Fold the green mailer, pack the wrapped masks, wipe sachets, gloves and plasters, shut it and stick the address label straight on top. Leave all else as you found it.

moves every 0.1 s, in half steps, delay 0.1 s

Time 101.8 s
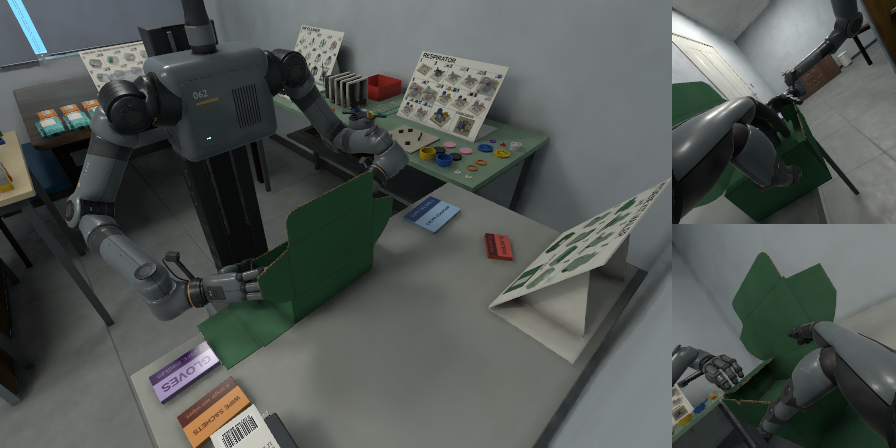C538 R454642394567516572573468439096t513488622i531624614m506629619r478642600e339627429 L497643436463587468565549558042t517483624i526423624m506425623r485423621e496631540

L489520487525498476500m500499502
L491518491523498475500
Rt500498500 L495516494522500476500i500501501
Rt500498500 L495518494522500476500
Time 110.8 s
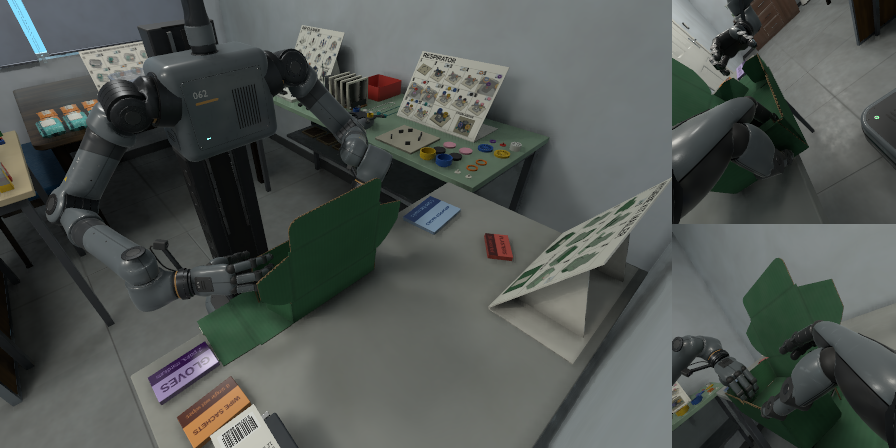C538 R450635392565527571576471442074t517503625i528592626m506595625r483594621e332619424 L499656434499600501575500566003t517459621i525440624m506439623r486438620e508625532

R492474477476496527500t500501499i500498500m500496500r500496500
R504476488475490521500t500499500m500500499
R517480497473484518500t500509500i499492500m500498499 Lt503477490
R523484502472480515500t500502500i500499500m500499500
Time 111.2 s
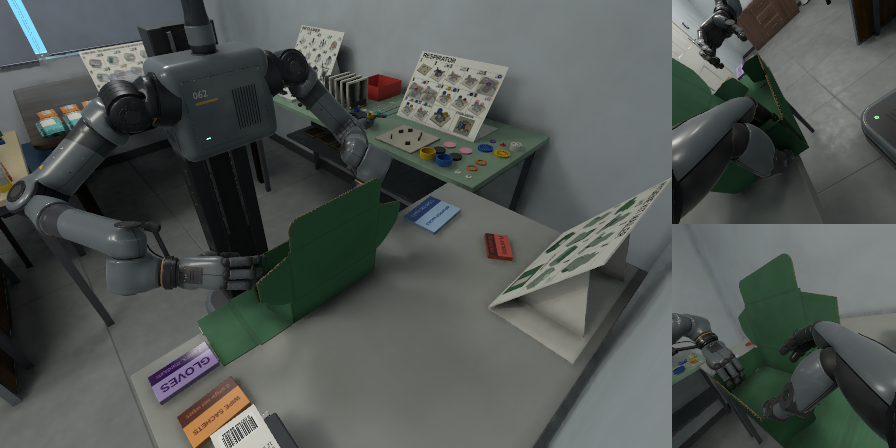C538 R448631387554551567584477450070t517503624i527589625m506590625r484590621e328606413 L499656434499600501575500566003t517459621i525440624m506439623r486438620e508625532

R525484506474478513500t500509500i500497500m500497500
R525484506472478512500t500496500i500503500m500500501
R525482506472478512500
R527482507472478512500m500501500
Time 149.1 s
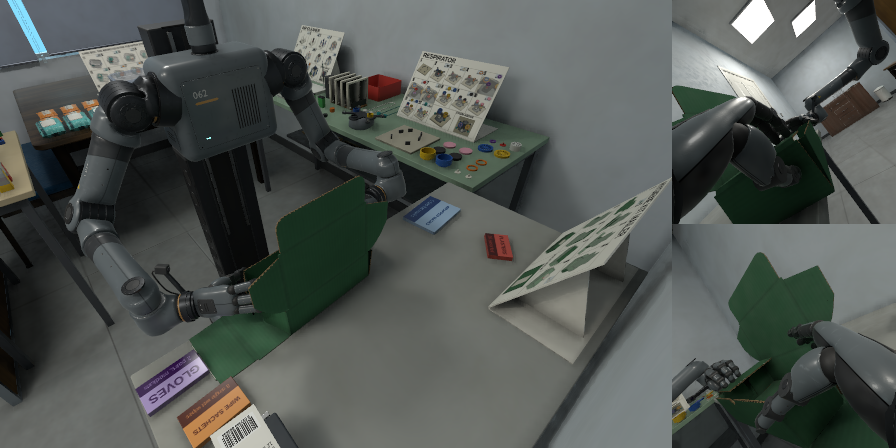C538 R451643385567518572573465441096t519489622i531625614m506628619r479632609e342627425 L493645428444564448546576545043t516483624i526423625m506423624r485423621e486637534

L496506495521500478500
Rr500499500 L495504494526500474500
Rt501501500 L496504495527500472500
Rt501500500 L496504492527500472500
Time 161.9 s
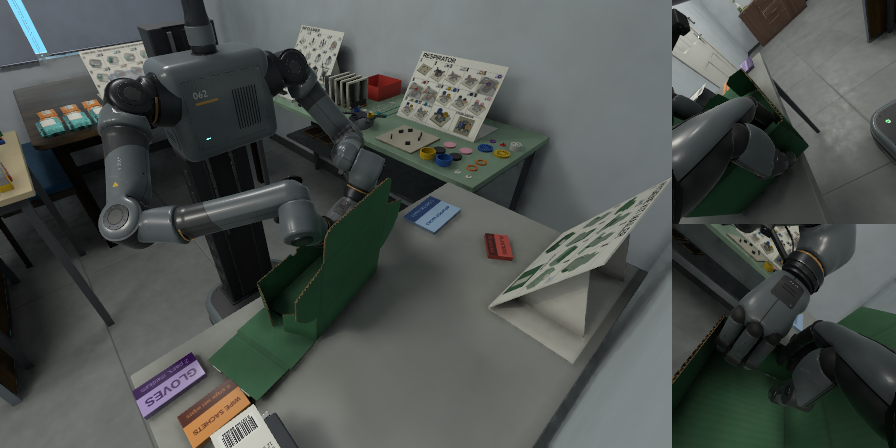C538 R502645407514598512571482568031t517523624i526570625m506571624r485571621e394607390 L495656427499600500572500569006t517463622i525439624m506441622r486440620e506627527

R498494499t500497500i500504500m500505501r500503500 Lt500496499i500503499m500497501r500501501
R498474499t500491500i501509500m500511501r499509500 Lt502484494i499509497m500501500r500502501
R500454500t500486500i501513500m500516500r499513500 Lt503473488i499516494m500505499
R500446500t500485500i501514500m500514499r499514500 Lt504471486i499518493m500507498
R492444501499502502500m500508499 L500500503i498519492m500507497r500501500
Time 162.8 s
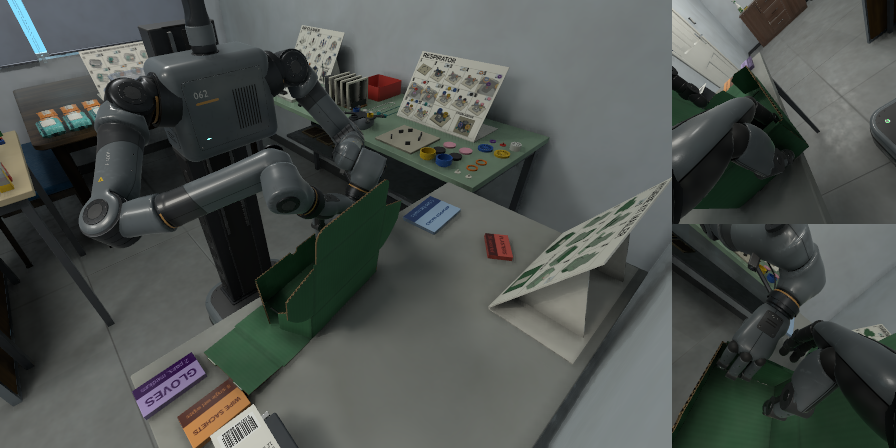C538 R495627407511599507578487561068t517505624i527589625m506590624r484589621e387601385 L496656428499600500572501569003t517460622i525439624m506441623r487443621e506627528

R434488473521528508500 L510502514
R435490471524528507500 L510500514502502501500
R438492470526528508500 L511500515
R442494471524528507500 L511502515500502500500
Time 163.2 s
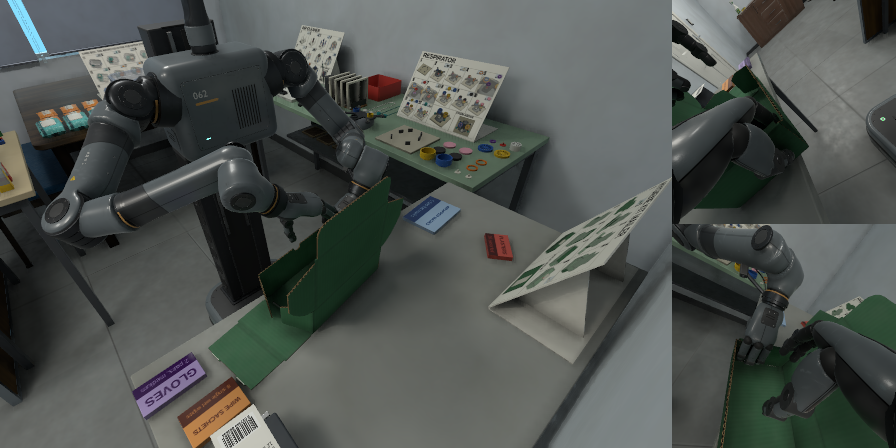C538 R480623403508598519591485539068t517504624i527589625m506590624r484589621e370601385 L498656432499600501573500568003t517460622i525439624m506441623r487444621e506626531

R451500473527526504500 L510502514500504500500
R458506473529524501500 L510500514
R462510471528524498500 L510500514
R462510473528524498500 L508500516
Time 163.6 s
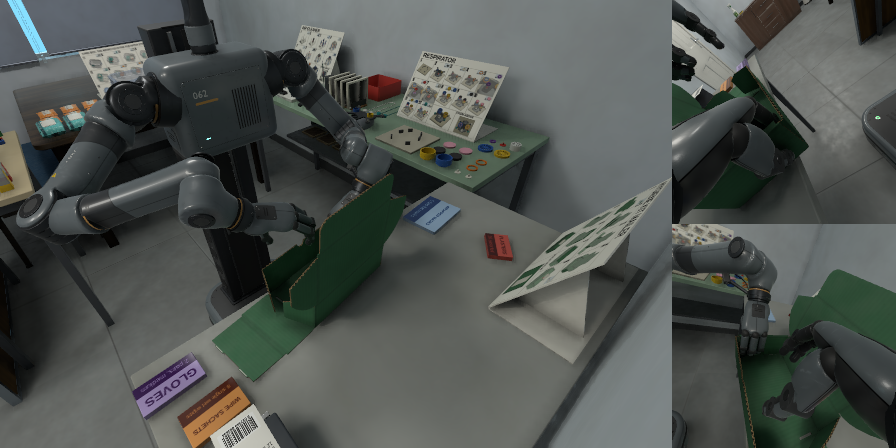C538 R469623397511592537597482517068t517504624i527589625m506590624r484589621e356601389 L500656435499600501575500566003t517460622i525439624m506441623r487444620e507626533

R461510475527524500500e448498525 L508500516500502500500
R460508474527524500500 L510500514
R461508472528524498500
R461510472530526499500
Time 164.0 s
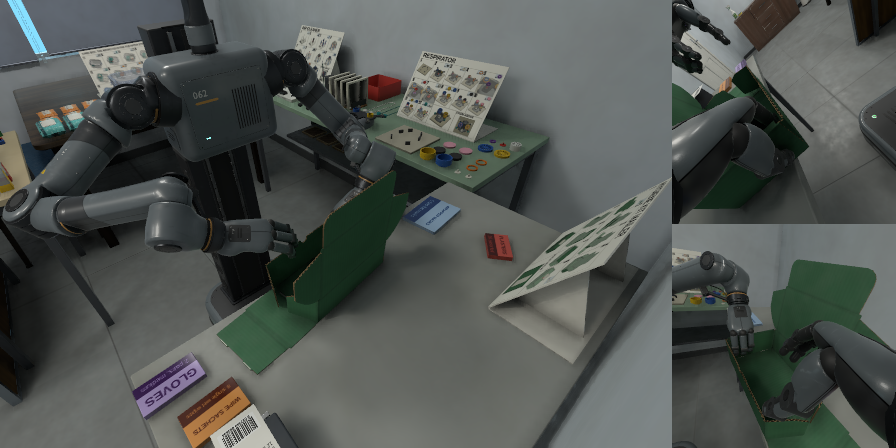C538 R461624392520583552598479495068t517504624i527589625m506590624r484589621e344601395 L502656438499600500575501566003t517460622i525439624m506441623r487444620e507625536

R460510474529526501500 Lt504472486m500509496r500503499
R462510478526522499500
R478506487516512499500
hold
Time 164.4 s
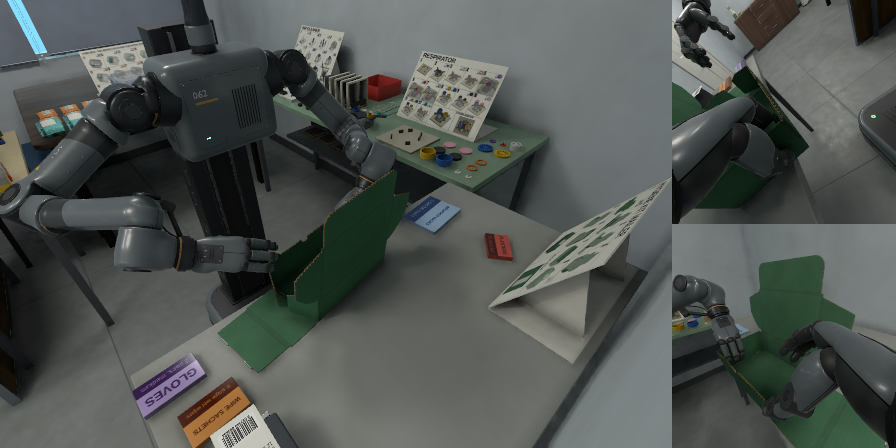C538 R452626387532570563594481473068t517504624i527589625m506590624r484589621e335602402 L502656438499600501575501566003t517460622i525439624m506441623r487444621e507625536

hold
R502500501
hold
hold
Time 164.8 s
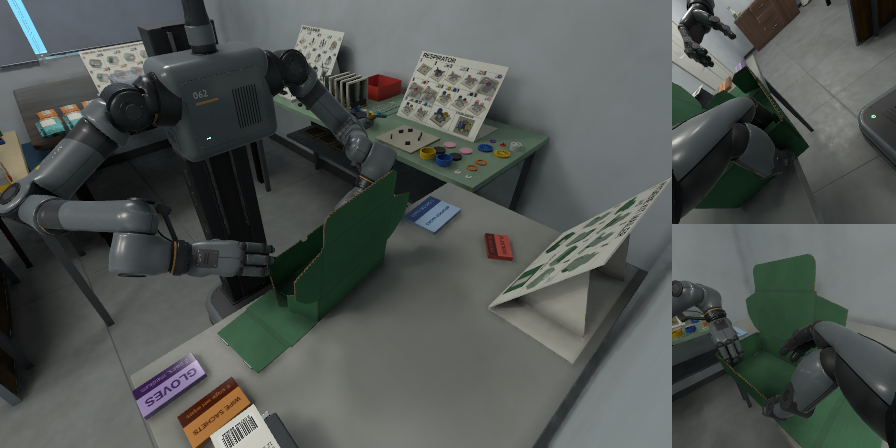C538 R452626387533569565594482471068t517504624i527589625m506590624r484589621e335602403 L502656438499600501575501566003t517460622i525439624m506441623r487444621e507625536

R499498502
hold
hold
L500500500501502498500
L502500501501506498500
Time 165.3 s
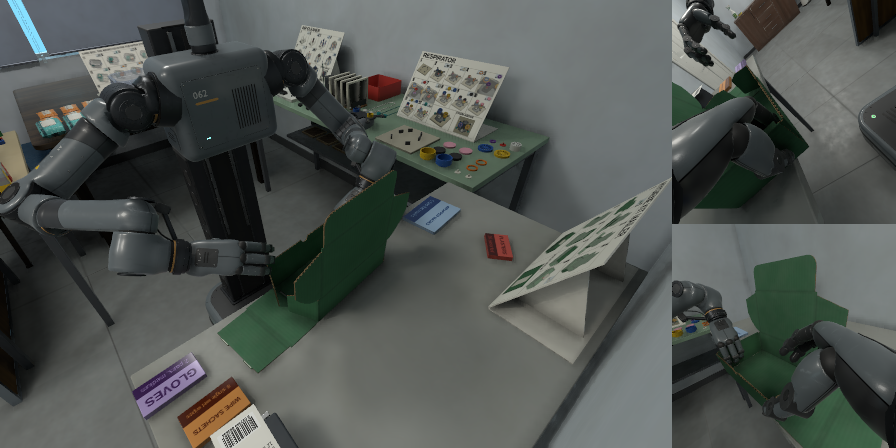C538 R452626387533569564594482471068t517504624i527589625m506590624r484589621e335602403 L502656438499600501575501566003t517460622i525439624m506441623r487444621e507625536

L502500501500508500500
L502500501500510500500
L502500501500512500500
L499500502500512500500
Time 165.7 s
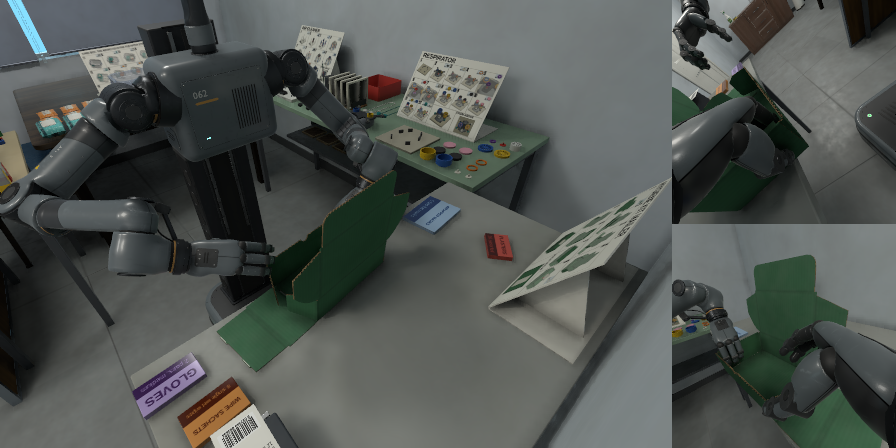C538 R452626387533569564594482471068t517504624i527589625m506590624r484589621e335602403 L502656438499600501579500562003t517460622i525439624m506442623r487444620e508624535

L499500502500510500500
L500500500500512500500
L500500500500512500500
hold
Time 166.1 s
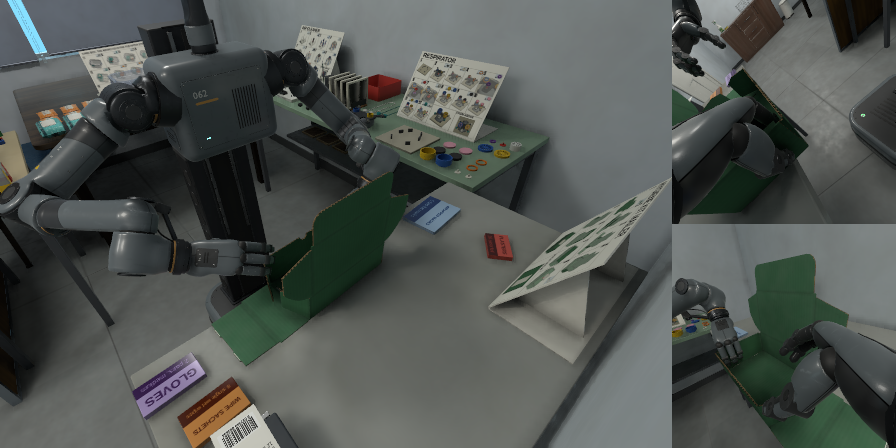C538 R452626387533569564594482471068t517504624i527589625m506590624r484589621e335602403 L502656439499600501583500556003t518460622i525439624m506442623r487445620e509623534

hold
Lt503478490i499515494m500507496r500501500
Lt501492498i500505499m500502499
Lt500501500i500499500m500499500r500499500
Lt500501500i500499500m500499500
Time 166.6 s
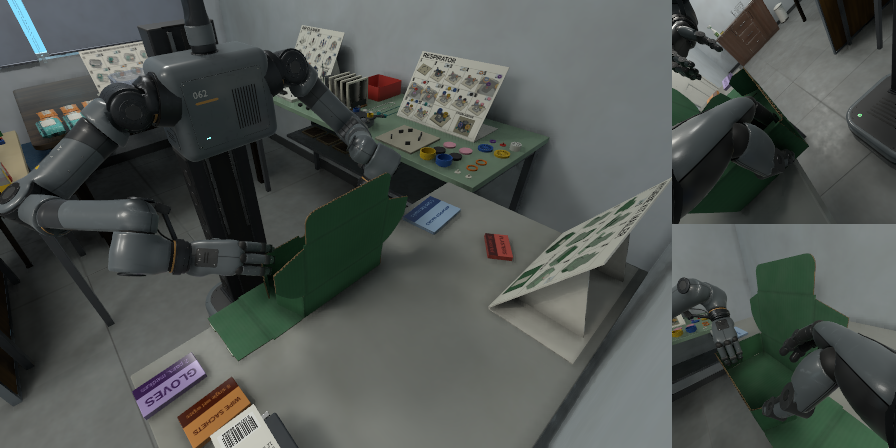C538 R452626387533569564594482471068t517504624i527589625m506590624r484589621e335602403 L502656439499600501585500553004t518461622i525439624m506442623r487444621e510623533

Lt500501500i500498500m500498500r500498500
Lt500502500i500498500m500498500r500497500
Lt500507500i501494500m500494500r499492500
Lt499516501i501488500m500488501r499488500
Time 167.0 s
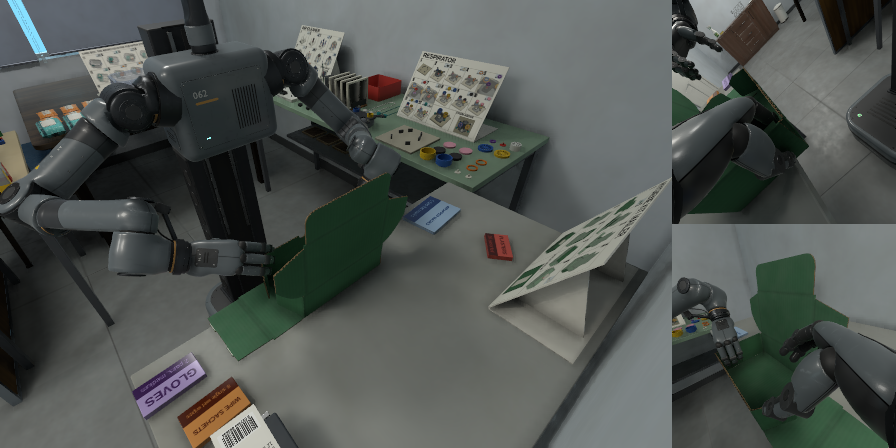C538 R452626387533569564594482471068t517504624i527589625m506590624r484589621e335602403 L502656439499600501585500553009t518463623i525436625m506439623r486442621e510623533

Lt499514501i501491500m500490501r499488500
Li500497500
Lt500503500r500496500
hold
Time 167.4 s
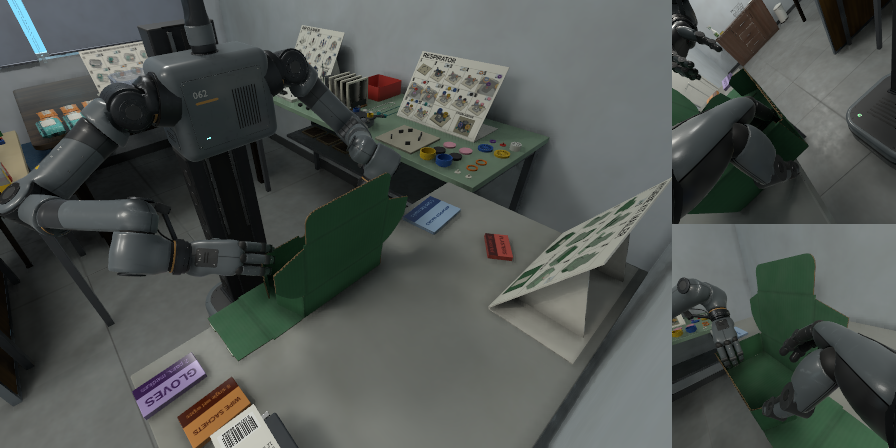C538 R452626387533569564594482471068t517504624i527589625m506590624r484589621e335602403 L502656439499600501585500552033t517477623i526426625m506429624r485430621e509623533

hold
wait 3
R494516488508514496500 L501480498500494500500
R486530475516526492500 L502456497500488500500
R479538471519530491500 L509438491500482500500
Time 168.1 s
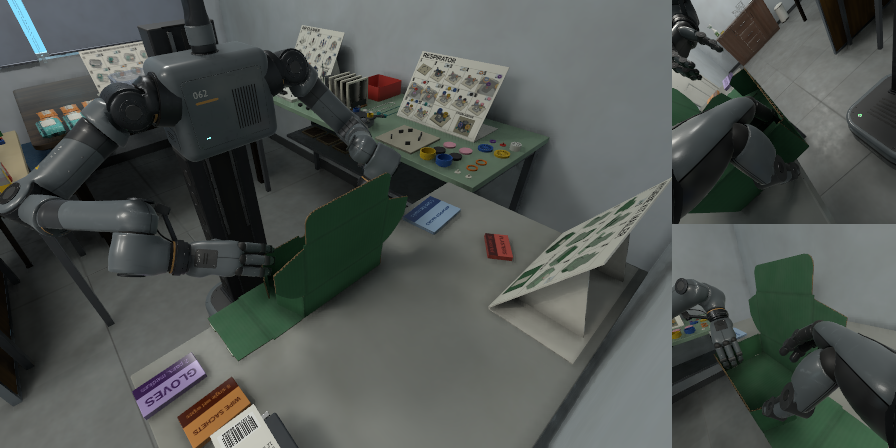C538 R451627386536567565593482467068t517504624i527589625m506590624r484589621e334603404 L503654438499600501584500554034t517478623i526427625m506428624r485428621e510623533

R479536471520532492500 L515430486500478500500
R479536471521532491500 L534436490500482500500e516490484
R480534473519530491500 L550448499500488500500e516488487
R483536476517530493500 L536470501
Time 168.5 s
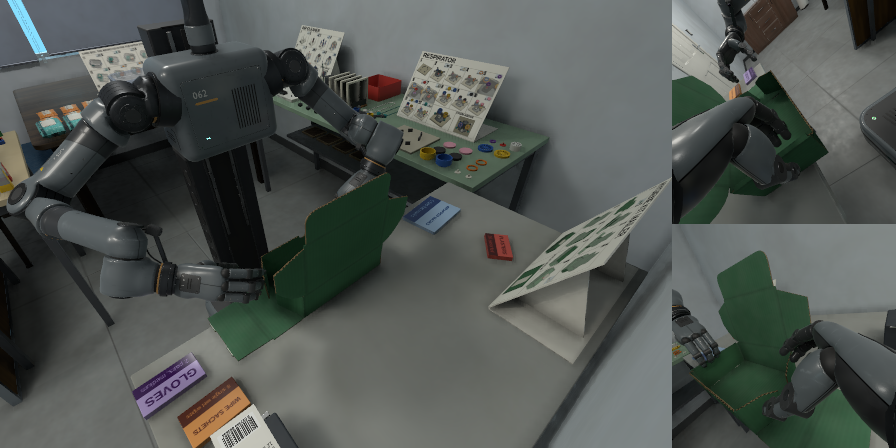C538 R447634380555554563581482444068t517504624i527589625m506590624r484589621e329608413 L506640436499600501576500565034t517478623i526427625m506428624r485428621e513621531

R491544479516528494500
R517562493510520500500e510516507 L502500501
R541572507503512507500
R536550508500506507500
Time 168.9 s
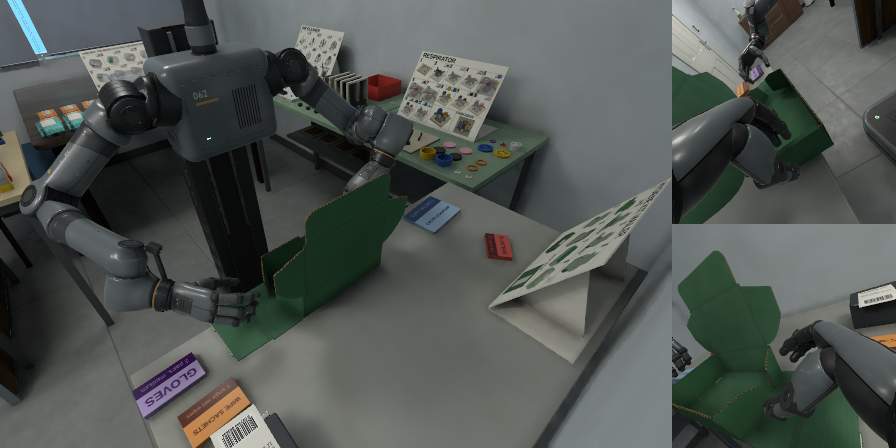C538 R447644376569545556568487428068t517504624i527589625m506590624r484589621e329613419 L511636436499600500574500567034t517478623i526427625m506428624r485428621e514619530

hold
hold
L497498500
R499500502
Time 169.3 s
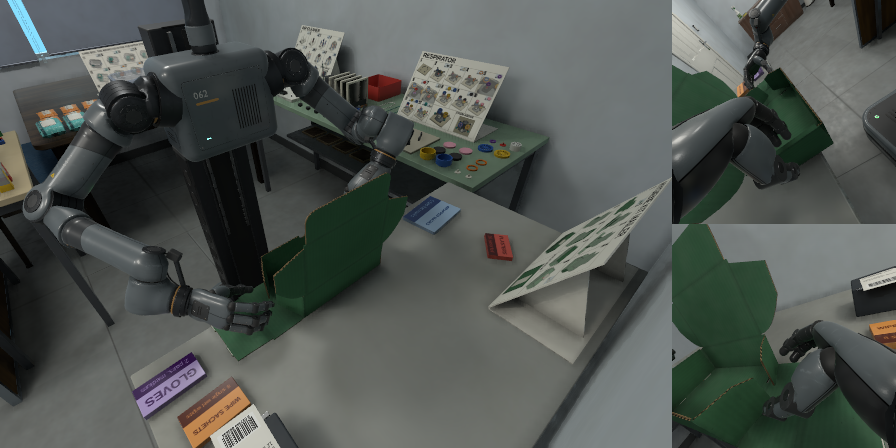C538 R452650376569547555566489426068t517504624i527589625m506590624r484589621e331613417 L511637436499600501574500567034t517478623i526427625m506428624r485428621e514619530

hold
hold
R500502500
hold
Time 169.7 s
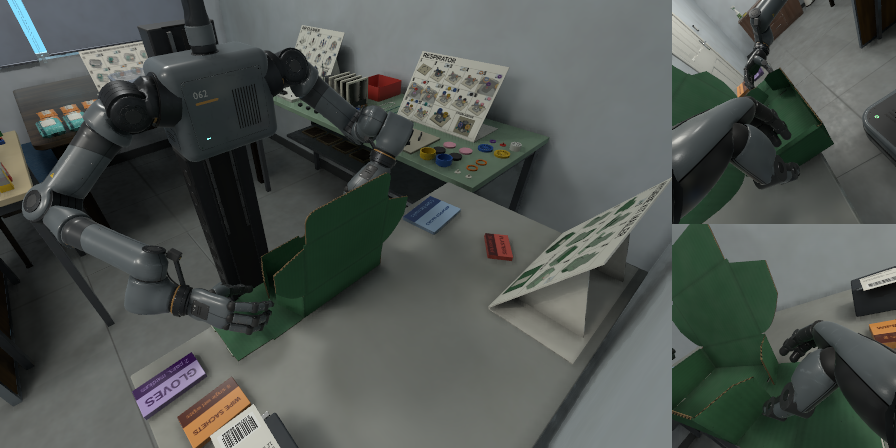C538 R452651377569548555566489426068t517504624i527589625m506590624r484589621e331613417 L511637436499600501574500567034t517478623i526427625m506428624r485428621e514619530

hold
hold
L476504468500498500500t500506500i500495500m500494500r499494500
L451508438500496500500t500511500i501489500m500489500r499489500
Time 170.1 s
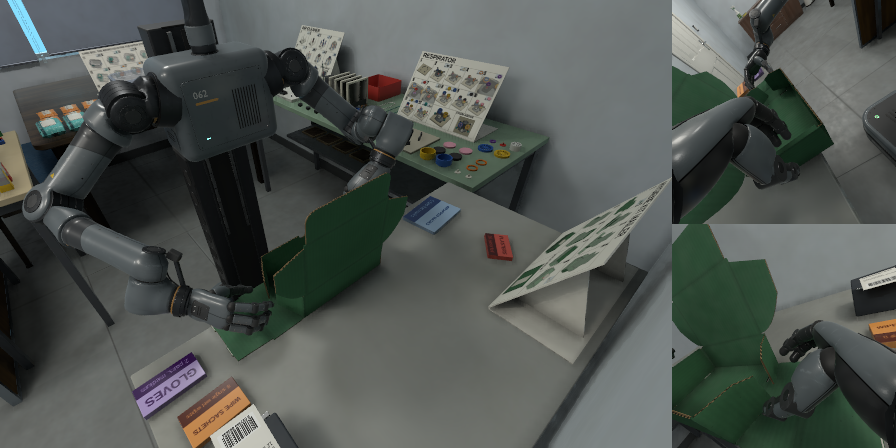C538 R452651377569548555566489426068t517504624i527589625m506590624r484589621e331614417 L511637436499600501574500567035t517479623i526427625m506428624r485427621e514619530

R501500498 L440510426500494500500t500516500i501485500m500484500r499485500
L443514428500494500500m500489500r499489500
L453528442500492500500
L464548460498490499500i500498500
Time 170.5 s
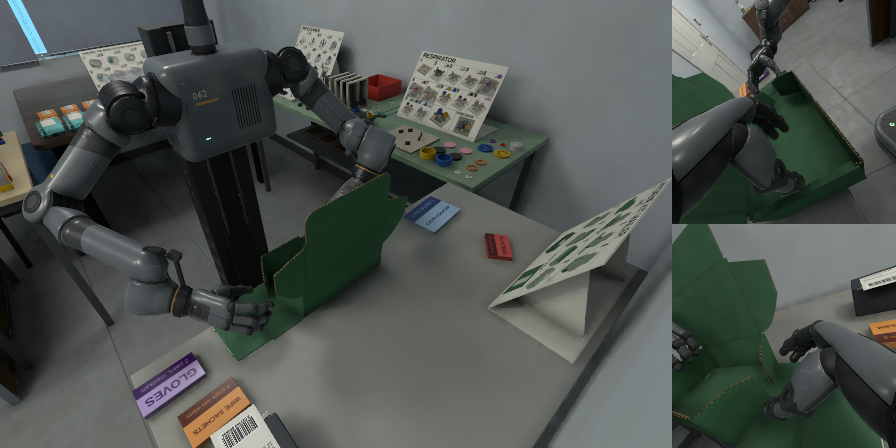C538 R452651376569548555566489426068t517504624i527589625m506590624r484589621e331614417 L498640420499600501572500570066t517494624i527412625m506412625r484412621e513621519

L479566481502492497500
L490572493505496493500
L498568499505500493500
L500556500
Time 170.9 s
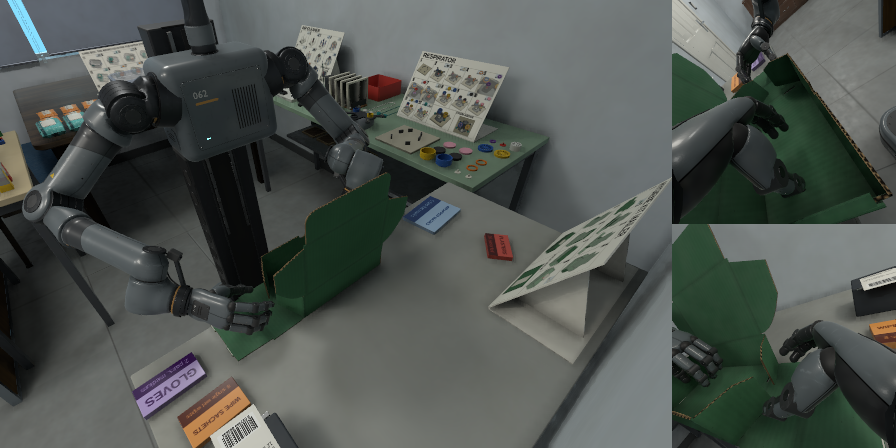C538 R452651376569548555566489426068t517504624i527589625m506590624r484589621e331613417 L495654417502600504568496573068t517496623i527411625m506411625r484411621e509624516

L501536498
L503522500
L503518502
L503522502m500498501
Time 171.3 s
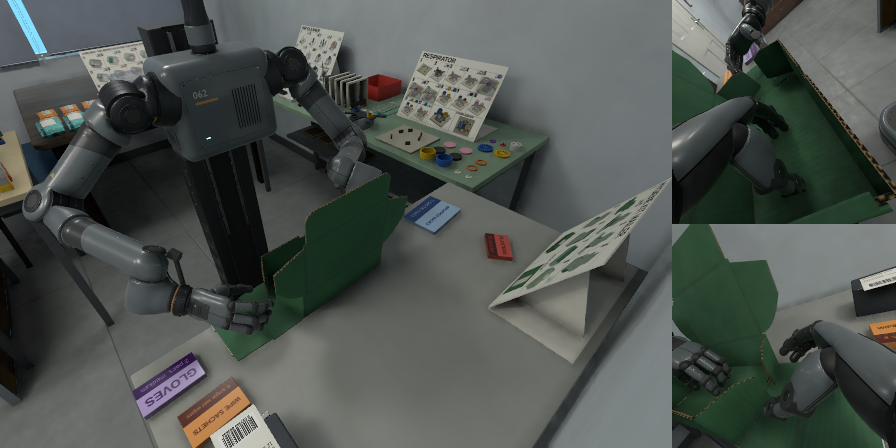C538 R452651377569548555566489426068t517504624i527589625m506590624r484589621e331613417 L495659416502600503569496572067t517496623i527411625m506412624r484411621e508625517

L504524501
hold
Lm500497501
Li500499500
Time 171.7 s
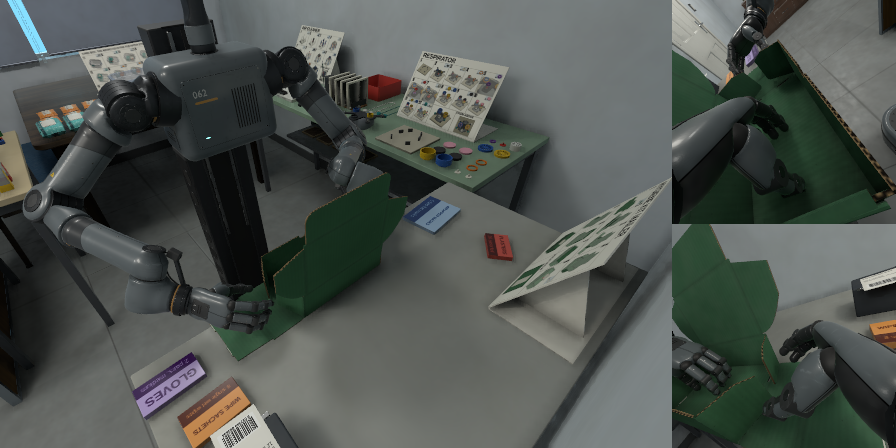C538 R452651377569548555566488426068t517504624i527589625m506590624r484589621e331614417 L495660416501600502569498572067t517496623i527412625m506413624r484411621e508625517

R506502499 Lm500496501
R523504516501500498500
R540506533503500495500 Lm500495501
R549506542503500495500 Li500498500
R549506542501500496500 Li500498501m500495502
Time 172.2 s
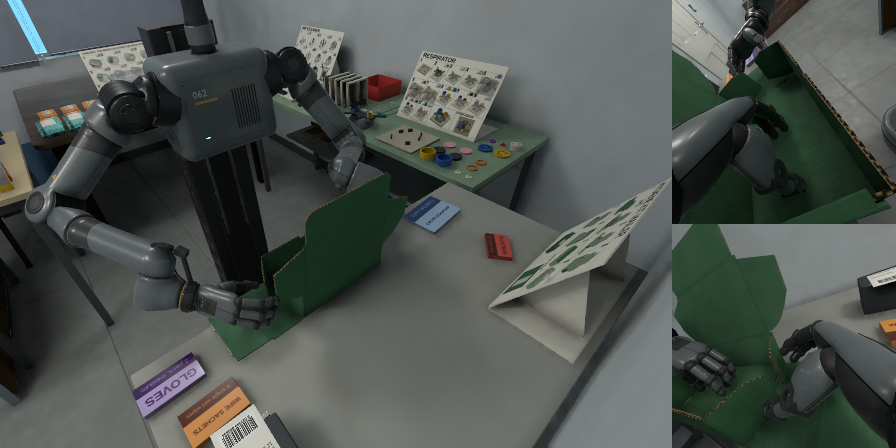C538 R456651381570546555566488426068t517504624i527589625m506590624r484589621e333615417 L495660416501600502569498572067t517496623i527412624m506413624r484411621e508625517

R544506538502500497500 Lm500495502
R539506535 Lm500494502
R540504531502500497500
R540504531
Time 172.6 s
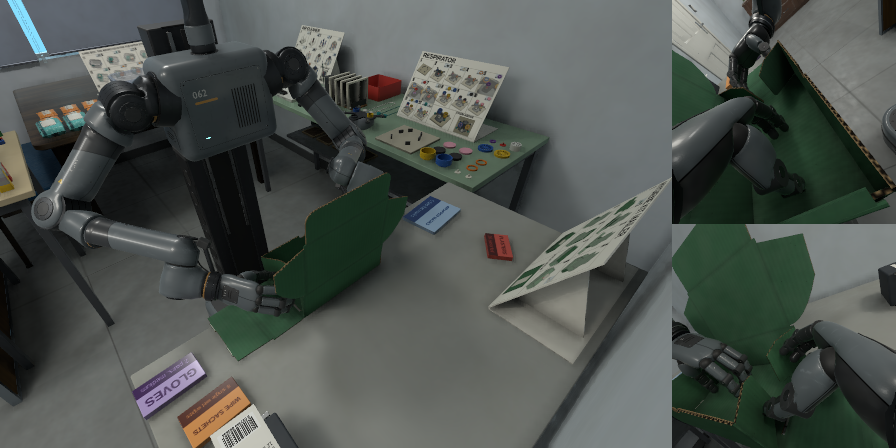C538 R465652390571544556566487426068t516504624i527589625m506590624r484589621e336617415 L495660416501600502569498572067t517496623i527412625m506412624r484411621e508625517

R538504529503500500500t501500500 Lm500493501
R535502527503500500500
R522502513
Rt501499500 Lm500493501
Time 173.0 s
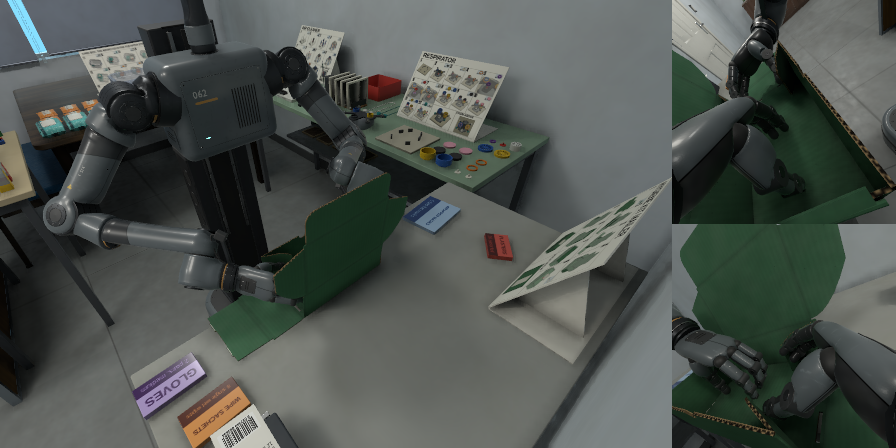C538 R473652397571542557566487426067t517505624i527589625m506589624r484589621e340621417 L495660416501600502569498572068t517496623i527411625m506412624r484411621e508625517

R502504497 Li500498499m500493501
hold
Rm500500501
R499502492t500498500 Lm500492502
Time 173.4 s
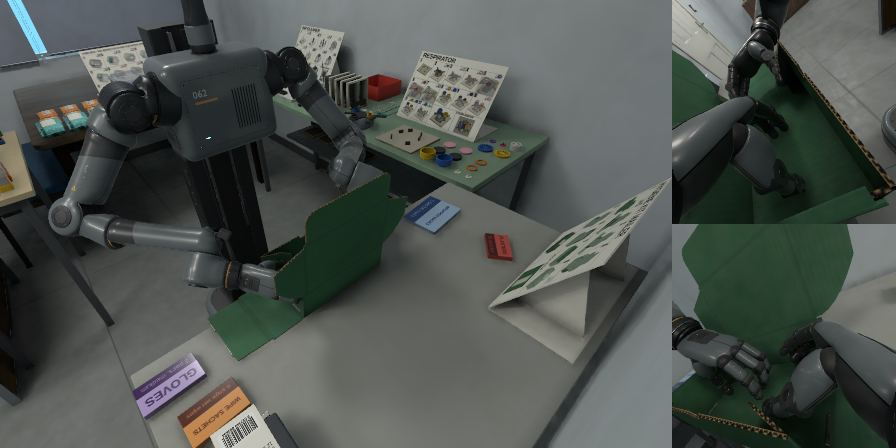C538 R474652397571542556566487426067t517505624i527589625m506589624r484589621e341622418 L495660416501600502569498572068t517496623i527411624m506412624r484411621e508625518

R481502475500500503500t500498499
R460500452501500506500
R447498443501500506500 Lm500492502
R448498449501500506500t499499500m500500499 Li500499501
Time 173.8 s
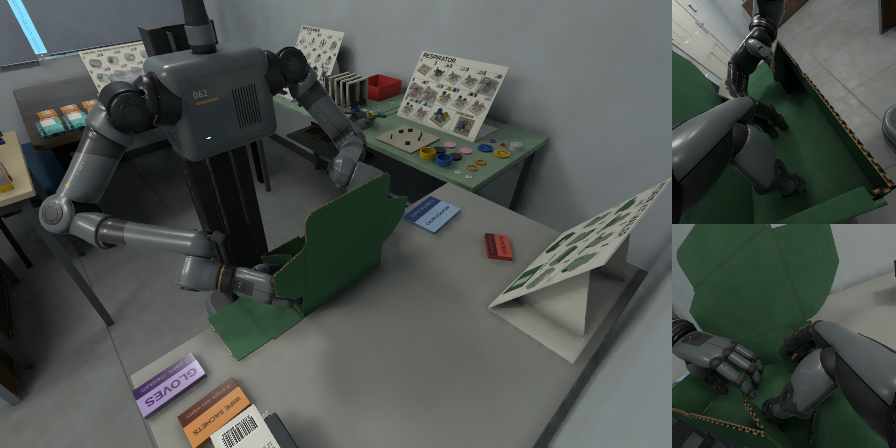C538 R469652393571543556566488426068t517504623i527589625m506589625r484589621e338618414 L495660416501600501569498572068t517496623i527411624m506411624r484411621e508625518

R469500468t499500500
R490502486500500503500 Lm500491502
Rt500501501 Lm500491502
hold
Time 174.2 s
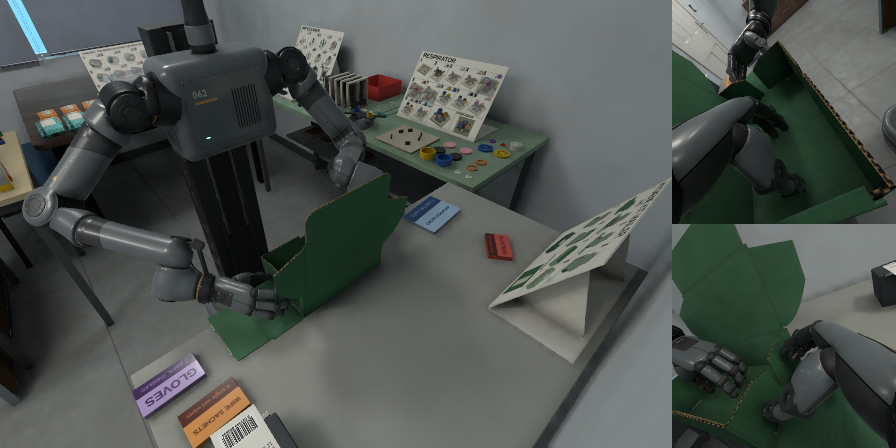C538 R461651386570545556566490426069t517504623i527589625m506589624r484589621e334613413 L495660416501600501569498572068t517496623i527411625m506411624r484411621e508625518

Lm500491502
Rt500501500
R503504495
R505506493 Lm500490502
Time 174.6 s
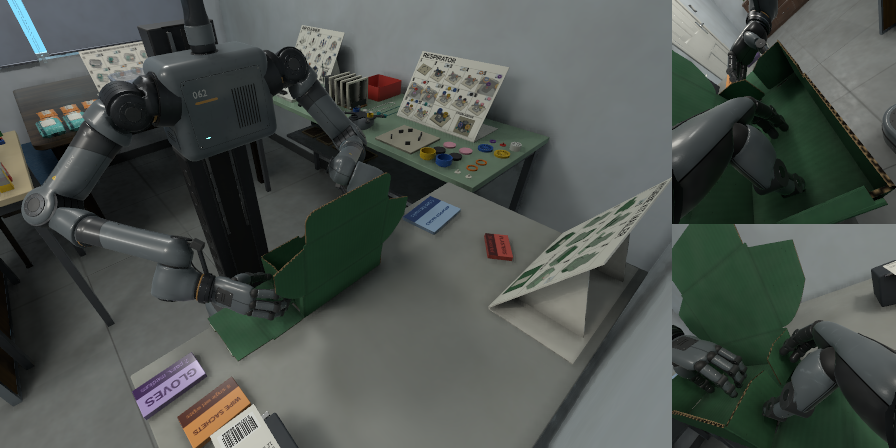C538 R461651386570545556566490426068t517504624i527589625m506589624r484589621e334613413 L495660416501600501569498572068t517496623i527411625m506412625r484411621e508625518

hold
hold
R468494470495496504500t500501500i500499500m500498500r500498500 Li500499499
R432484447487494508500t500507500i499493500m500493500r501493500
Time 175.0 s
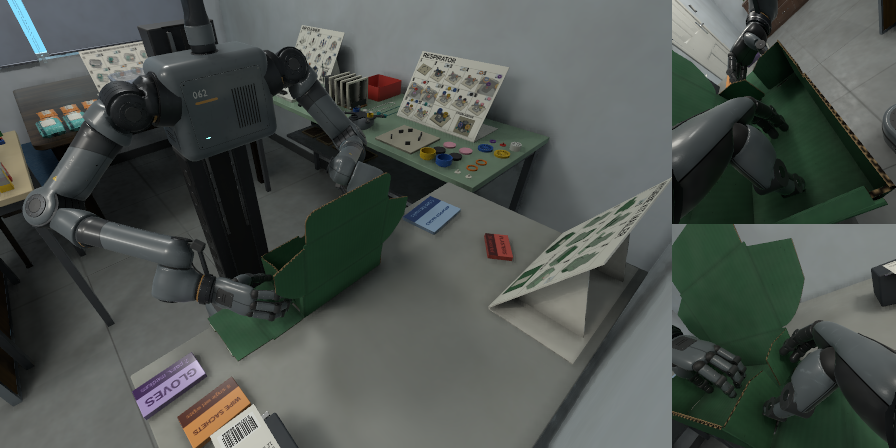C538 R462651386570545556566490426068t517505624i527589625m506589624r484589621e334614413 L495660416501600501569498572068t517496623i527411625m506412625r484411621e508625518

R422482457479488505500t500511500i499488500m500488500r501488500
R432486481474482501500t500502500i500498500m500497500r500495500 Li500501500
R437490495471478499500t501513499i500493500m500497500r500495500 Lm500489501
R440492499471476499500t501500500i500497500m500498500
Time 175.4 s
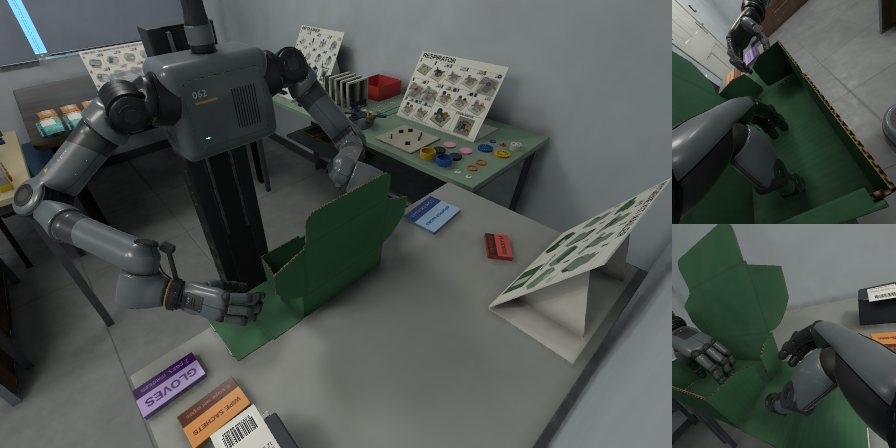C538 R446648379563555554572482433051t517512624i527580625m506580624r485579621e327610417 L495660416501600501569498572068t517496623i528410624m506412625r484411621e508625518

R440494499470476498500t500503500i500496500m500495500 Lm500488501
R440498499469478495500t500509499i500494499
R443506501470480494500t501522496i499488498m500494499 Lm500488502
R446514503470480491500t500499500i500501500m500500501e490508532
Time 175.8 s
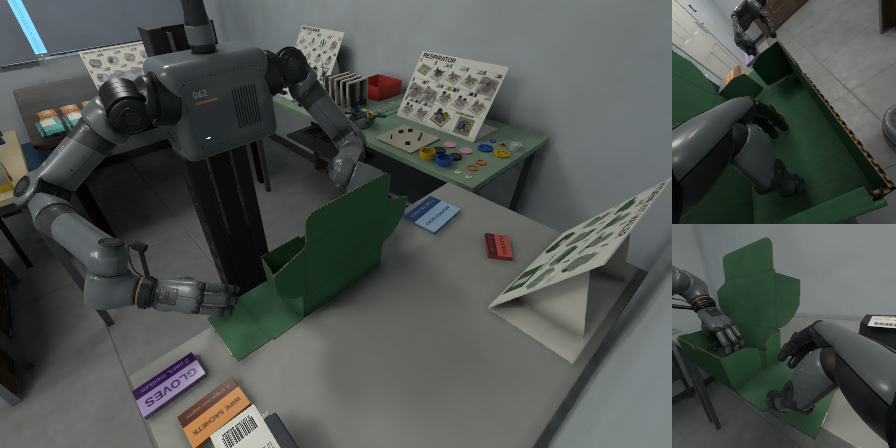C538 R432646379556566550581467452042t517518624i526576625m506577624r485577621e323609424 L495660416501600501569498572068t517496623i527411624m506411624r484411621e508625518

R447518502471480489500m500501500 Li500501501
R447518502471480489500
R447518502469480488500m500501500
R448520500469482488500
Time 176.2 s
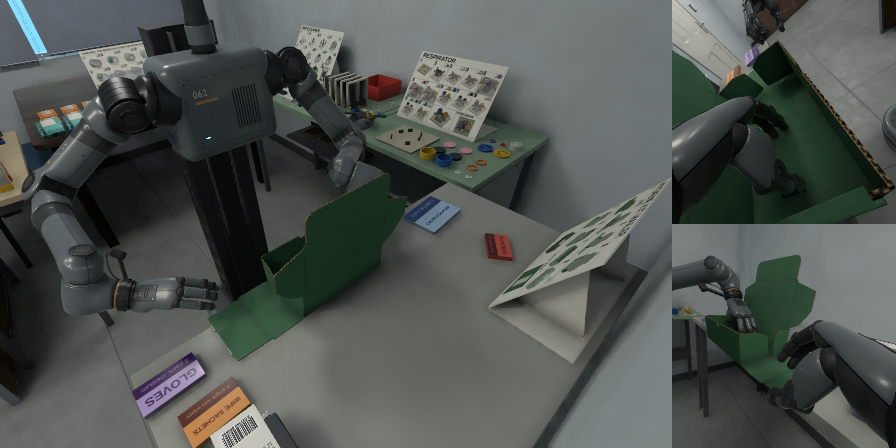C538 R422649380555572542584454470039t517520623i526575625m506576625r485577621e321611431 L495660416501600501569498572068t517496623i527411625m506411624r484411621e508625518

R459526496472482485500
R470532491474482482500
R480540486476484478500
R486542485477484477500
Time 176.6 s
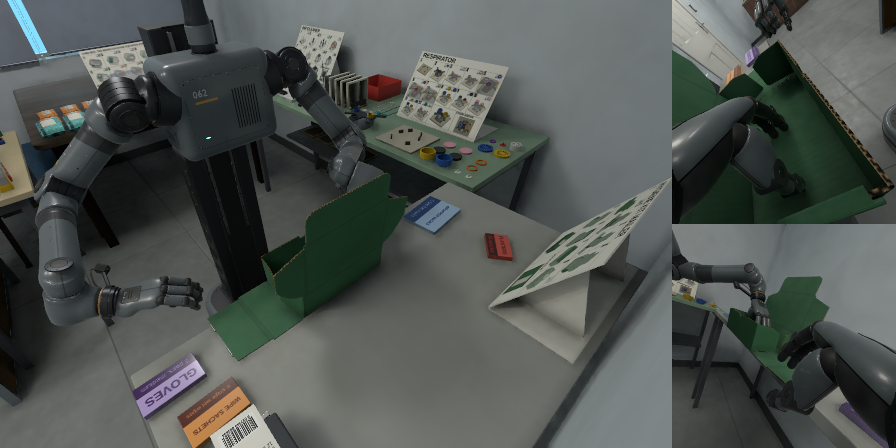C538 R410654380559575531579439497043t517517624i526576625m506577625r485577621e323616436 L495660416501600501569498573069t517496623i527411625m506411625r484411621e508625518

R489542485477484477500
R494546484479486478500 Li500502500
R518564486485490477500
R540576489493494478500e565534467
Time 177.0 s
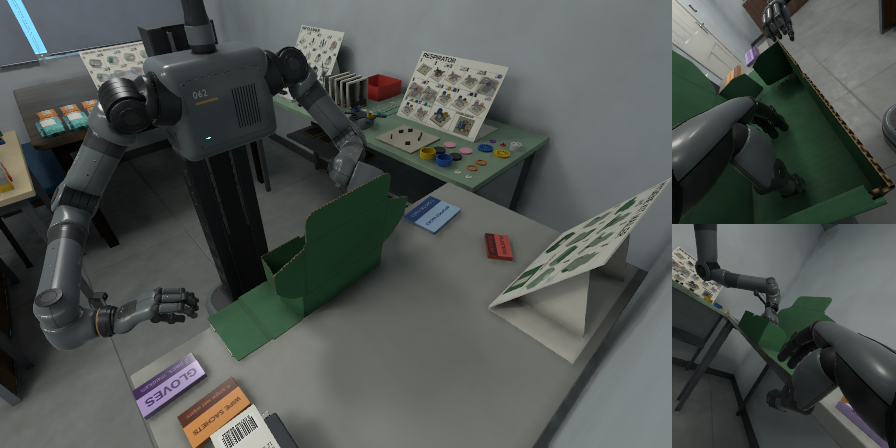C538 R408663377569568526566427517043t517517624i526576625m506577625r485577621e331623434 L495660416501600501569498572069t517496623i527411625m506411625r484411621e508625518

R535552493499496487500
R513520495500500497500
Li500502499
hold
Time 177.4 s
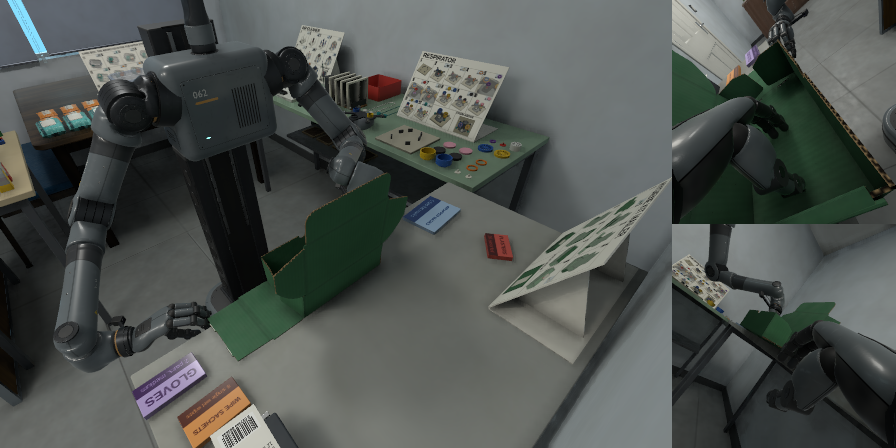C538 R414673376575561526557421521043t517517624i526576625m506577625r485577621e340628429 L495660416501600501569498572068t517496623i527411625m506411624r484411621e508625518

R502502497 Lm500488502
Li500499500
R514502508 Li500498501
R536500525
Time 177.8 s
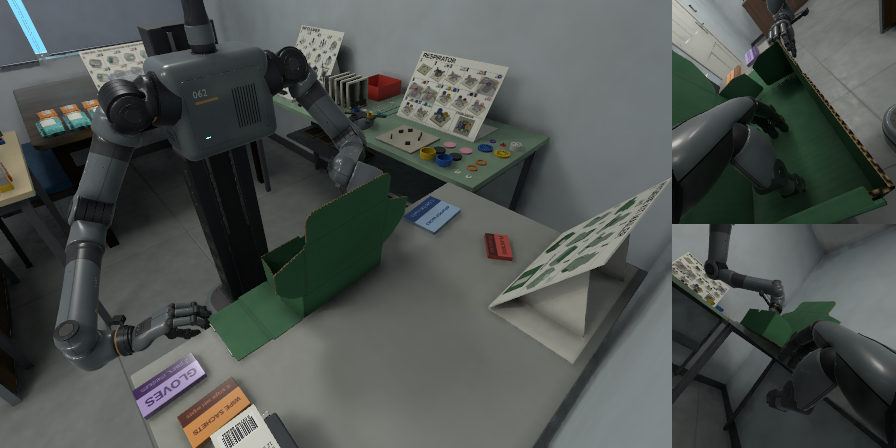C538 R414673376575561525557421521043t517517624i526576625m506577625r485577621e340628429 L495660416501600501569498572067t517496623i527413624m506411624r484411621e508625518

R544480531500498500500
R540452526500492503500 Lm500485501
R537428514499486504500r499510502 L499524504e493508495
R536424508498478506500r499513502 L499524504i500496500m500484501
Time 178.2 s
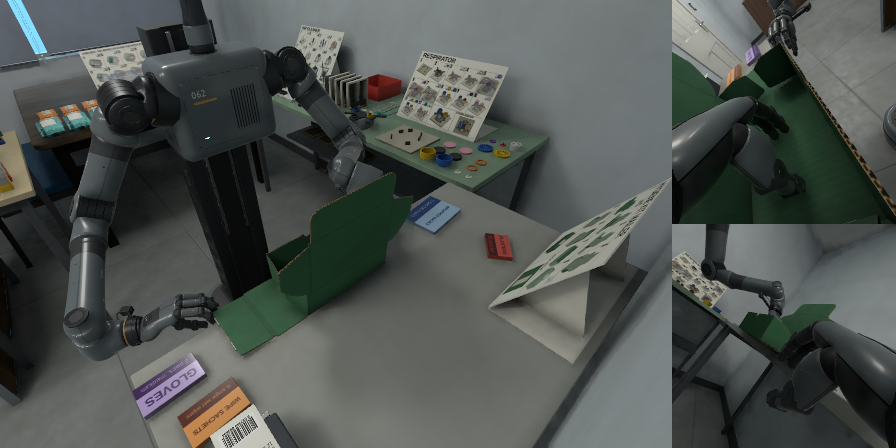C538 R418668380575561525557421521043t517517624i526576625m506577625r486568619e338628434 L495659416502600501568498573066t517496623i527414625m506413625r484411621e508625517

R540428506497472508500r499513502e496478453 L498524503508500499500i500495499
R540430506495470511500r499508501
R544436507495470511500 Li500497499m500489501
R553440508495472511500 L496522502i500500501m500490501
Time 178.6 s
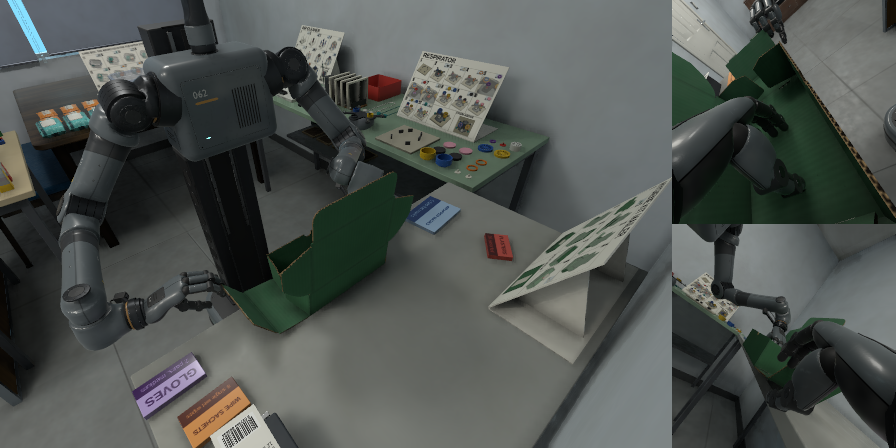C538 R425652382567565536556424533043t517517624i526576625m506578625r485579621e337624426 L496660416502600501568498574070t517496623i528410624m506408624r484411621e507626518

R563450508493476510500m500498500 Li500501500m500492501
R570460508492480511500r500502500 Li500502500m500494502
R557474503496486509500r500501500 Li500503500m500495502
R532488500r500498499 Lm500497502
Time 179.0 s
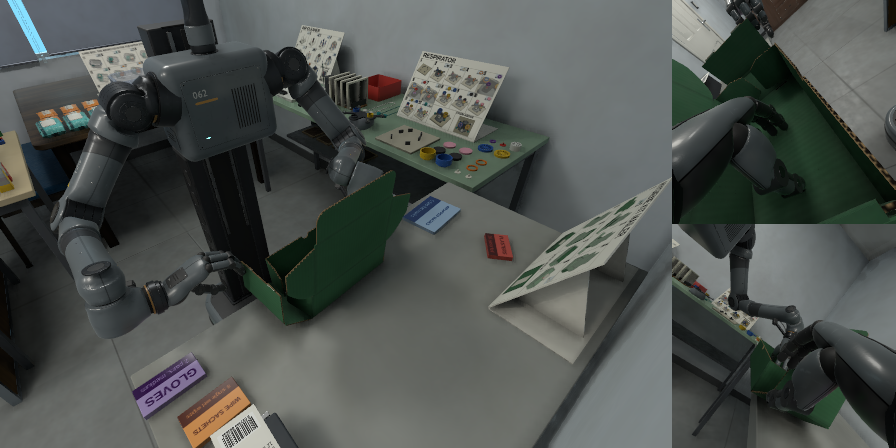C538 R435642384556570543554429545043t517517624i526576625m506576625r484581622e343622415 L495660416502600501567498574072t517496623i528409624m506405624r484411621e507626518

R511500498499500502500 Lm500499502
R505502496m500501500r500498500 Lm500501502
Rm500502500r500498500 Lm500502502
Rr500498500 Lm500503502
